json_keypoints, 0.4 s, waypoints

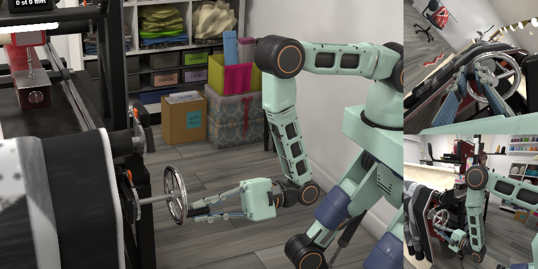R 596 63 842, 100 2 3, -1 -45 89, 17. Camera 1012 1067 1597, -34 -82 -45, -93 38 2
{"arm": {"points": [476.4, 60.3, 838.5, 596.6, 71.3, 825.1, 596.1, 54.7, 858.0]}}

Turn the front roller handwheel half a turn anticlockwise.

{"arm": {"points": [475.0, 50.0, 814.5, 595.0, 51.6, 804.2, 595.0, 48.5, 824.4]}}
